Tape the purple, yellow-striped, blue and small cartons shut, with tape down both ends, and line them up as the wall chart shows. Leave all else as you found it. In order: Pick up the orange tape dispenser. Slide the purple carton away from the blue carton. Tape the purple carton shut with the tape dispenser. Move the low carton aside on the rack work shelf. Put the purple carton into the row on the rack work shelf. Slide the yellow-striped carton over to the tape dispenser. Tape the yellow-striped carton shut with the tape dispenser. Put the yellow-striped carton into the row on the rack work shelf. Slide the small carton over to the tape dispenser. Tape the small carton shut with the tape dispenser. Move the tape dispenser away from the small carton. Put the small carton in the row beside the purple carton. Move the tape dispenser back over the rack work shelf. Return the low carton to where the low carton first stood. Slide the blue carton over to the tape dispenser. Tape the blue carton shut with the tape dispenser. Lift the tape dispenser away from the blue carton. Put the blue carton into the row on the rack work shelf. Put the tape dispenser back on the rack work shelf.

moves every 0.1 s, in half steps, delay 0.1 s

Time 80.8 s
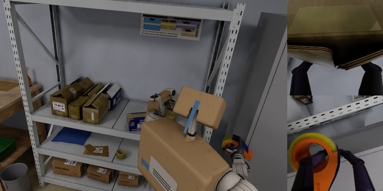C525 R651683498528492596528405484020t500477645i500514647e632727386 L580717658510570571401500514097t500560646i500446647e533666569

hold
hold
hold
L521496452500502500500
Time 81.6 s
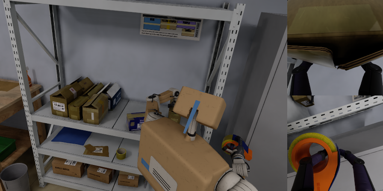C525 R651683498528492596528405484020t500477645i500514647e632727386 L588714640512570571401500517097t500560646i500446647e530667569

L551498392498506500500e537500497
L543496409e540472499
L535494424500502500500e541444498
L530496429500502500500e541430496
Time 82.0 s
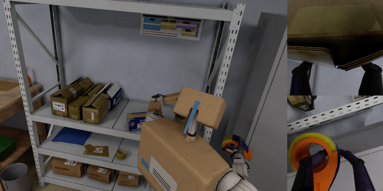C525 R651683498528492596529405484020t500477645i500514647e632727386 L599715620515570570402500520097t500560646i500446647e535666569

L535496420498502500500e555420485
L541496405498504502500e572420476
L544494397e588426462
L547496393498502502500e594432450
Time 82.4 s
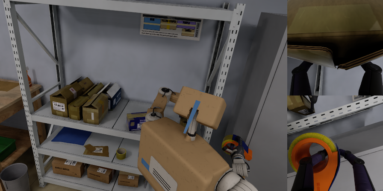C525 R651683498528492596528405484020t500477645i500514647e631727386 L609715600517569570403501523097t500560646i500446647e551646564

L535506422498502502500e575458456
L515520466e540484475
L501532490e524500487
L499532496e517506492
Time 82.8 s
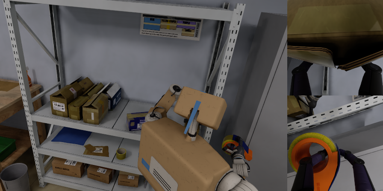C525 R651683498528492596529406484020t500477645i500514647e631727386 L613718590517570570403500523097t500560646i500446647e561640559

Ri500462477 L499520496
hold
hold
hold
hold
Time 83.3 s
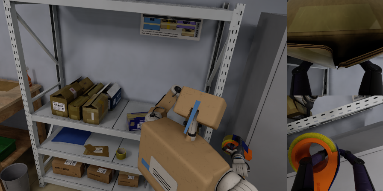C525 R651683498528492596529405484020t500477645i500514647e631727386 L613722590517570569403500524097t500560646i500446647e563641558

hold
L498498498t500489501i500519500
Lt500497500i500505500
Lt500501500i500498500
Lt500503500i500497500
Lt500506500i500492500
Lt500515500i500481500
Li500484500
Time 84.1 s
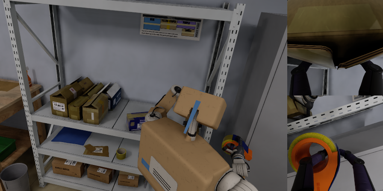C525 R651683498528492596529405484020t500477645i500514647e631727386 L613722590517570569403500524106t500565646i500442646e562641558

Lt500505500i500491500
Lt500498500
Li500501500
L499480496
